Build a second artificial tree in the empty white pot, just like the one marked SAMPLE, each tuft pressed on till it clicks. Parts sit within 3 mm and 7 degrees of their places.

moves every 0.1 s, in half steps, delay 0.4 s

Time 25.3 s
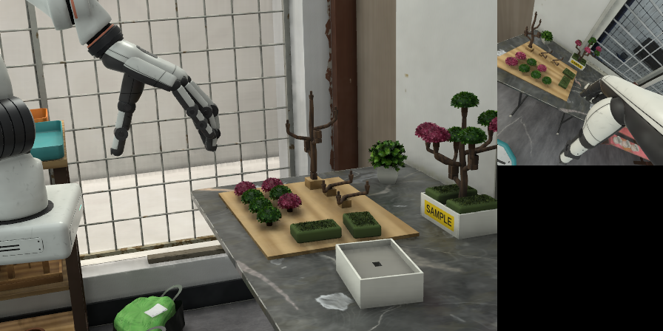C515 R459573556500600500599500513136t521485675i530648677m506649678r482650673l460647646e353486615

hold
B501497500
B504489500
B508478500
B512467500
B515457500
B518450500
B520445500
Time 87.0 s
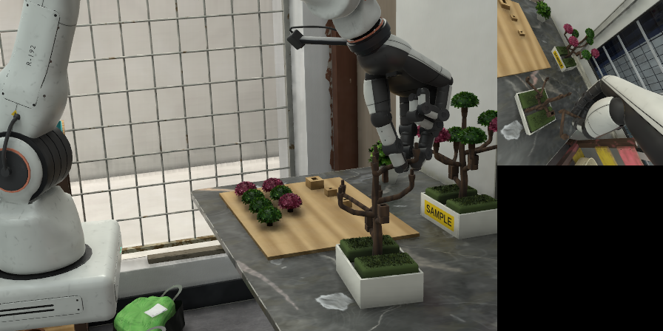C515 R557578514505597476577512563002t521553676i534577678m509577677r485560579l469560572e433487525

hold
hold
hold
hold
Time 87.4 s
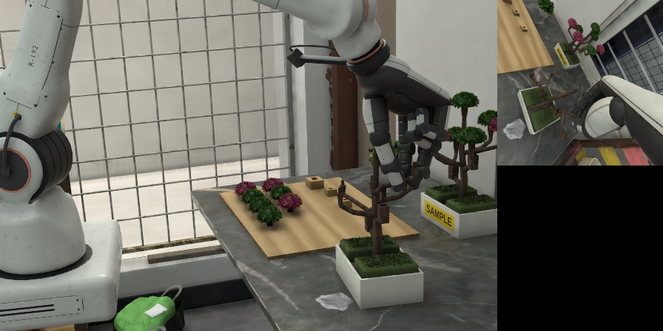C515 R557583514504597476577512563002t521553676i534577678m509577677r485560579l469560572e434488525

hold
R498498501
hold
R498498501
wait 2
R497502499504504500500
R499504498506506499500
hold
R498500501
R498502501i498492497m500495498
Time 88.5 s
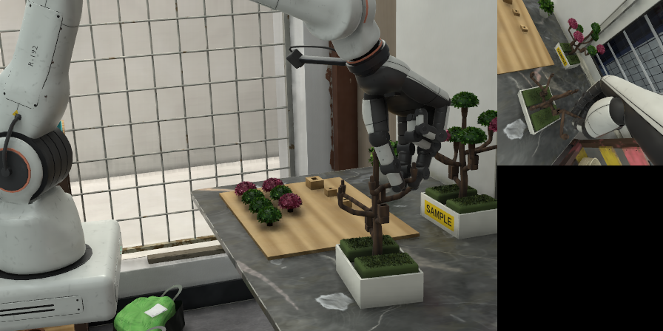C515 R557583514504597477578511562002t521553676i534577678m509577677r485560579l469560572e434488525

R498508501
R497510499
R497510499
R499504498500500500500
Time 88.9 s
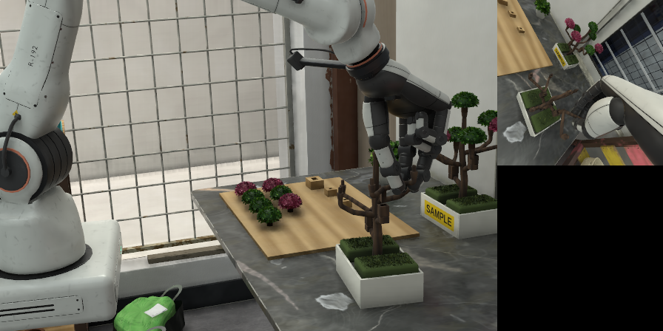C515 R557584514504598478579510561002t521553676i534577678m509577677r485560579l469560572e435488525

hold
hold
hold
R497506499
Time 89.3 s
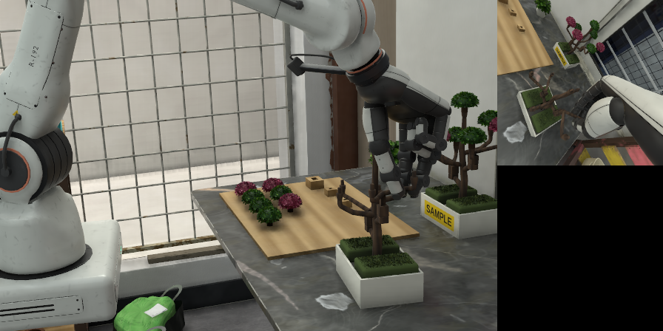C515 R557586514504598478578510561002t521553676i534576678m509577677r485560579l469560572e435488525

R496514500
R498516501
R498510501
R498504501
Rt502509497i499495498m499496498
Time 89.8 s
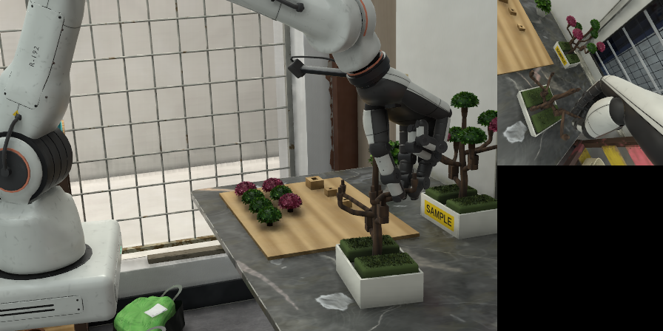C515 R557588514504598478578510561002t521553676i534576678m509577677r485560579l469560572e436488525

Rt501503499i500498499m500499499
Rt500499500i500501500m500501500
Rt500499500i500501500m500501500
Rt500499500i500502500m500502500
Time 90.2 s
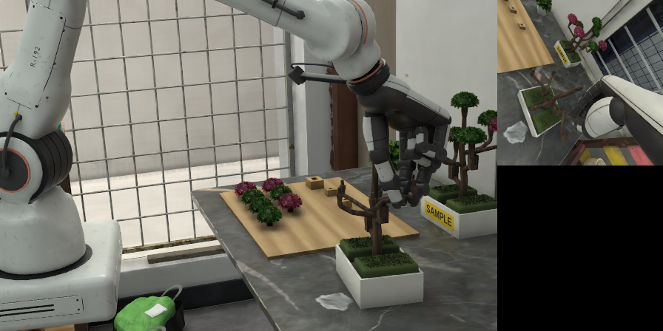C515 R557589514504598478578510561002t521553676i534576678m509577677r485560579l469560572e436488524

Rt500498500i500503500m500503500
Rt500494500i500507500m500507500r500499502l500499502
Ri500508500m500507500r501496504
Rt501498500r500498508l501497507
Rr500499506l501498504
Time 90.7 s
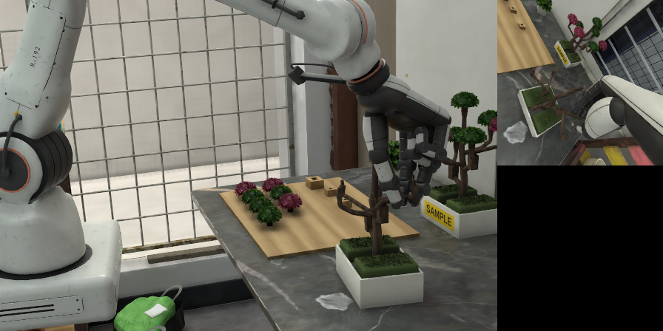C515 R557589514504598478578510561007t521551676i534579678m509579677r485560579l469560572e436488524

R497496499r500500504l501498507
R497480499r500500503l501499506
R496460502t500499501m500501501r500500503
R492442511r500500503
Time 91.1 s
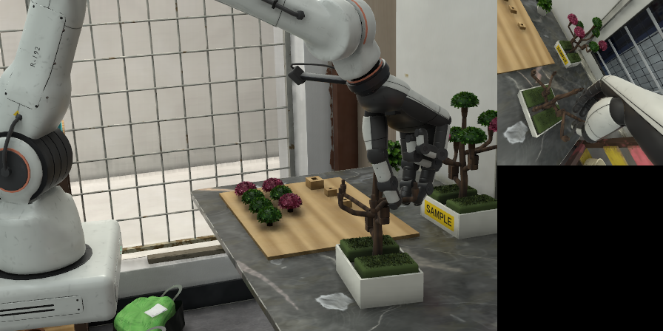C515 R557589514504598478578510561019t521546676i534587678m509586677r486557586l469557577e436488524

R484436525502500499500t500496500i500504500m500504500r500500503l500500501
R470440550506498499500t500491500i500509500m500509500r500500503
R458454573508496498500t500486500i500514500m500514500
R453476585507496496500t500484500i500516500m500516500
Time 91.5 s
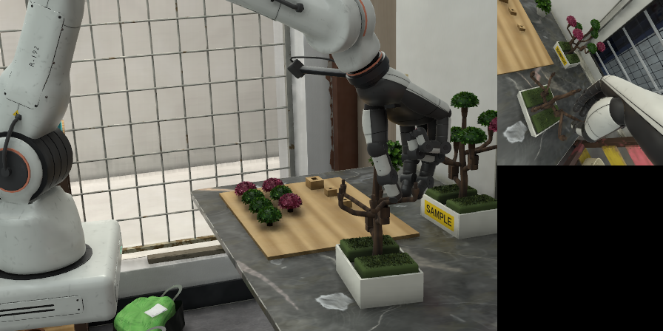C515 R557584515504598478578510561020t521546677i534587678m509587678r486557590l470555584e433487525

R453494589510496497500
R452508592511494499500
R451516590511494499500
R450528588512494498500
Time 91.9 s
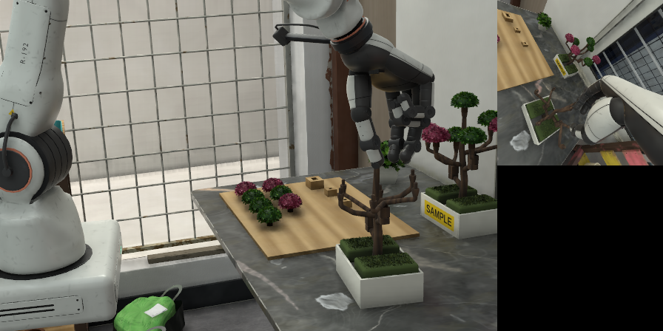C515 R550573527507598482577506563044t521534677i534599678m509600678r486557594l470555584e422484529

R452538588513494500500
R453546585510492501500
R454548582508492502500
R454552579507494505500
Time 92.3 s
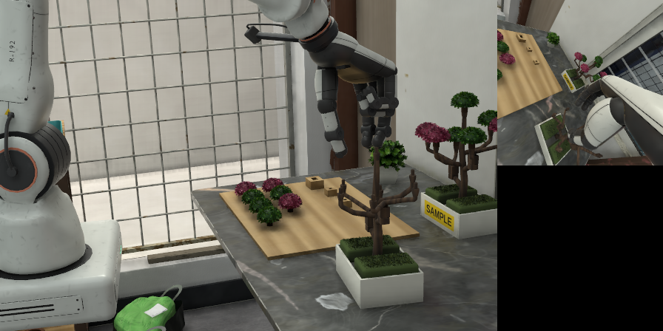C515 R541575548509599489575500566060t521526677i534607678m509607678r486557594l470555584e413483531

R455554577506494506500
R453556573505492504500
R449558573505494504500
R448556572506494506500
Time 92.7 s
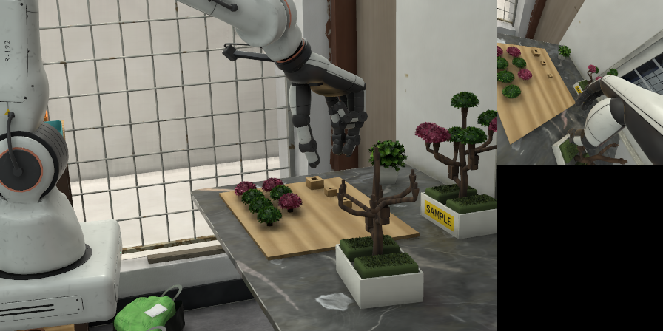C515 R531585567509599495572497570060t521526677i534607678m509607678r486557594l470555584e410483532

R448554572504494507500
R449554573503494505500
R451554570503496505500
R455548561502496504500
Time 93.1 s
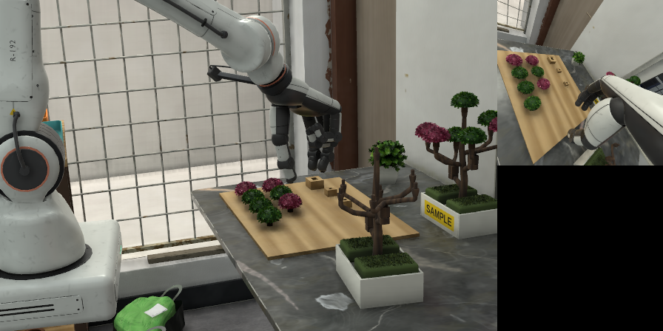C515 R520598584505600498569498573060t521526677i534607678m509608678r486557594l470555584e412483533

R463540550504496503500
R479532529
R493524508
R499512498
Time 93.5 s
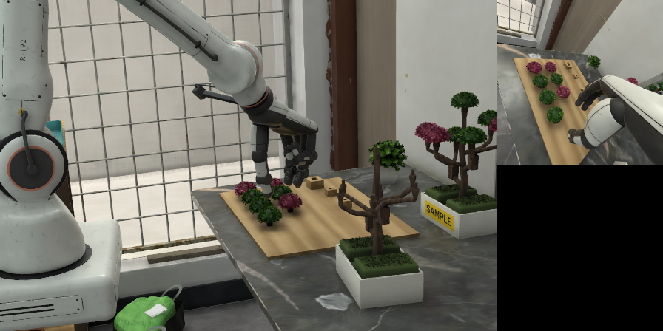C515 R509610599501600498566501575060t521526677i534607678m509608678r486557594l470555584e417483537

hold
hold
hold
hold
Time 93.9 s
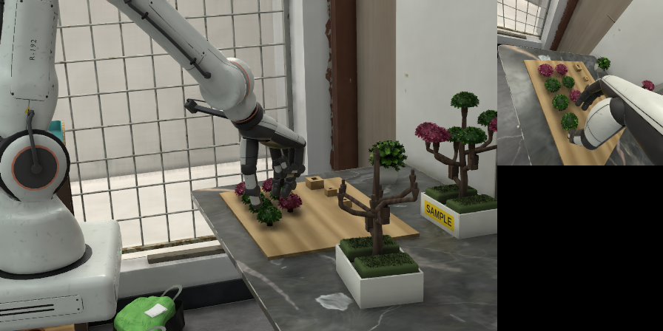C515 R506617605500600499565501576060t521526677i534607678m509607678r486557594l470555584e420484539

hold
hold
hold
hold
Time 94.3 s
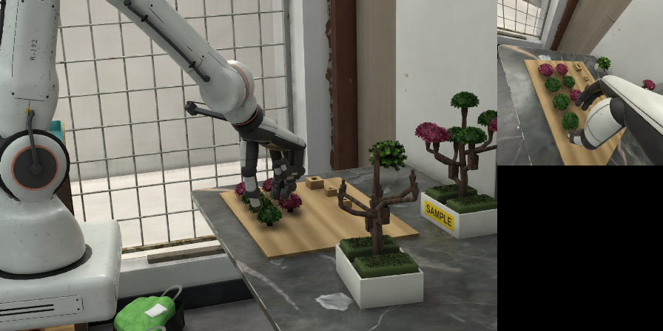C515 R506617605500600500565500576060t521526677i534607678m509607678r486557594l470555584e420484539

R499514498
R499528498
R499532498
R499526498
R497520499
R497514499
R499508498
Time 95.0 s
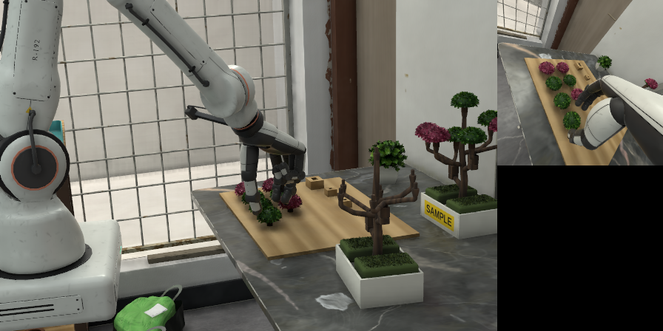C515 R506621605500600500565500576060t521526677i534607678m509608678r486557594l470555584e423485541

R499504498
R499502498
hold
hold
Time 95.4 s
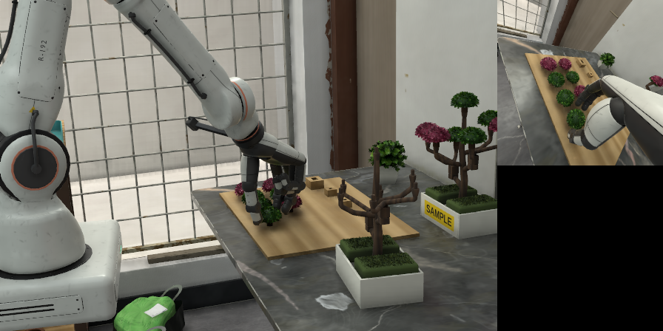C515 R505625605500600500565500576060t521526677i534607678m509608678r486557594l470555584e426486543

hold
Rt500507500i500495500m500495500
hold
Ri500496500m500495500
